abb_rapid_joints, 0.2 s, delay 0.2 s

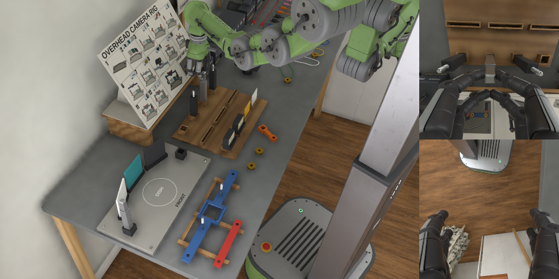R joints 89 -54 43 115 133 129 35, 84 -369 191, 0 0 -100, 98 17 0, 126, tips 18 -74 147, 18 74 147, -18 74 147, -18 -74 147. L joints -15 36 3 50 145 109 89, 603 54 148, 0 0 -100, -31 95 0, 9, tips 18 14 146, 18 -12 146, -18 -5 144, -18 8 144. Torso joints 842. Base. Camera -277 937 1133, 46 -50 -73, -73 -69 0
T_ROB_R: MoveAbsJ [88.8,-54.1,42.5,114.5,133.3,129.3,34.6], vmax, fine, tool0;
T_ROB_R: g_MoveTo 126.1;
T_ROB_R: Set_thumb [18.4,-73.9,146.7];
T_ROB_R: Set_index [18.4,73.7,146.7];
T_ROB_R: Set_middle [-18.4,73.7,146.7];
T_ROB_R: Set_ring [-18.4,-73.7,146.7];
T_ROB_L: MoveAbsJ [-15.3,36.5,3.4,49.6,145.3,108.5,88.9], vmax, fine, tool0;
T_ROB_L: g_MoveTo 9.2;
T_ROB_L: Set_thumb [18.3,13.6,146.3];
T_ROB_L: Set_index [18.4,-11.6,146.2];
T_ROB_L: Set_middle [-18.4,-4.7,144.2];
T_ROB_L: Set_ring [-18.4,7.6,144.4];
Set_torso [842.0];
Set_base [0.0,0.0,0.0];

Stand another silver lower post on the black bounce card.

T_ROB_R: MoveAbsJ [88.9,-54.1,42.5,114.5,133.3,129.2,34.5], vmax, fine, tool0;
T_ROB_R: Set_middle [-18.4,73.6,146.7];
T_ROB_R: Set_ring [-18.4,-73.6,146.7];
T_ROB_L: MoveAbsJ [-15.3,34.1,7.5,53.4,141.1,116.5,84.7], vmax, fine, tool0;
T_ROB_L: g_MoveTo 0.0;
T_ROB_L: Set_thumb [18.3,-8.4,135.3];
T_ROB_L: Set_index [18.4,18.1,130.0];
T_ROB_L: Set_middle [-18.4,18.7,130.4];
T_ROB_L: Set_ring [-18.4,-15.2,131.5];
Set_base [0.0,-0.1,0.0];
